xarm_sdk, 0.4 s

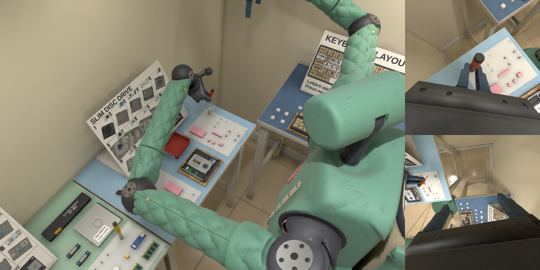R 543 -718 1225, 0 0 -100, 0 -100 0, 110. L 608 -425 936, -32 -46 -83, -61 77 -19, 15. Camera 174 535 1978, 27 -57 -78, -90 -44 0
right.set_servo_cartesian([543.1, -718.2, 1225.4, -179.9, 0.1, 0.0])
right.set_gripper_position(850)
left.set_servo_cartesian([607.6, -424.8, 935.7, -167.0, -31.7, -148.6])
left.set_gripper_position(115)

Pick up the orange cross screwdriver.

right.set_servo_cartesian([543.3, -718.2, 1225.4, -179.9, 0.1, 0.0])
left.set_servo_cartesian([610.9, -436.4, 937.2, -176.2, -41.4, -133.7])
left.set_gripper_position(63)
